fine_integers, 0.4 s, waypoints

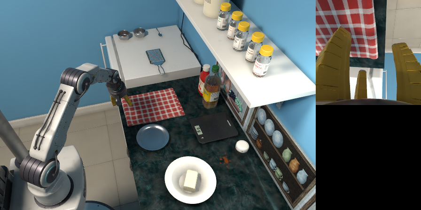R 410 466 97, 17 23 -96, -97 -14 -21, 76. Camera 356 -559 1133, 16 66 -73, 97 -25 -2
41022,46639,9684,-21728,18482,223,7585

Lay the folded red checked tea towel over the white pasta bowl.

43011,48240,1902,-21820,18272,168,7517
